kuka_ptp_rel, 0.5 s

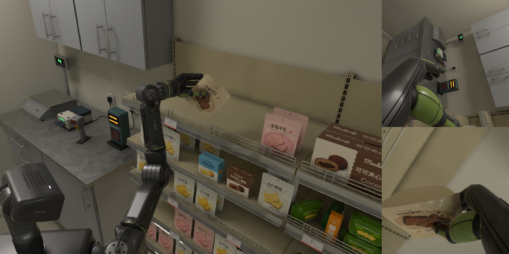R joints 101 20 -14 69 -36 -91 -74, 499 -505 1567, -11 -99 -5, 99 -11 0, 1, tips 22 38 125, 21 53 124, 4 54 125, -12 94 122, -28 95 107. L joints 50 71 37 140 87 -97 146, 298 305 1438, 72 -68 12, -68 -67 28, 96, tips 15 12 123, 21 -106 124, 4 -106 125, -13 -107 122, -28 -104 102. Torso joints 477. Camera -563 -371 1991, 88 -7 -48, -8 -100 1

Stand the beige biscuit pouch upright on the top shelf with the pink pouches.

R: PTP_REL {A1 3.70, A2 0.05, A3 -0.43, A4 -16.46, A5 -0.37, A6 11.32, A7 6.79}
R: GRIP(0.3)
L: PTP_REL {A1 0.05, A2 0.02, A3 0.09, A4 0.02, A5 0.10, A6 -0.06, A7 0.04}
